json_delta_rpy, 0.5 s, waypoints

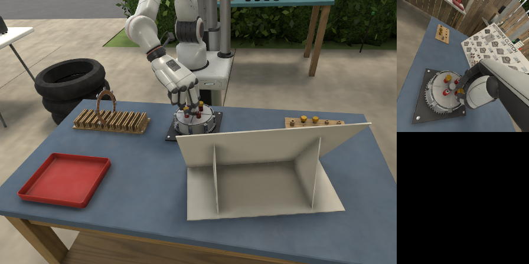R 550 83 105, 0 -1 -100, 45 89 -1, 11, tips 22 50 176, 34 83 178, 9 82 177, -14 61 79, -31 59 72. Base. Camera 1304 316 636, -75 -19 -64, -19 98 -7

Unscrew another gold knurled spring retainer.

{"arm": {"position": {"x": 3.0, "y": 0.6, "z": -0.8}, "rotation": {"roll": 0.8, "pitch": 0.6, "yaw": 57.7}, "grip": 0.00, "thumb": {"thumb_x": -0.7, "thumb_y": 12.3, "thumb_z": -3.9}, "index": {"index_x": -0.7, "index_y": -3.8, "index_z": -1.9}, "middle": {"middle_x": 0.0, "middle_y": -3.1, "middle_z": -1.1}, "ring": {"ring_x": -0.5, "ring_y": -0.2, "ring_z": -0.1}, "little": {"little_x": 0.6, "little_y": -0.1, "little_z": 0.1}}}
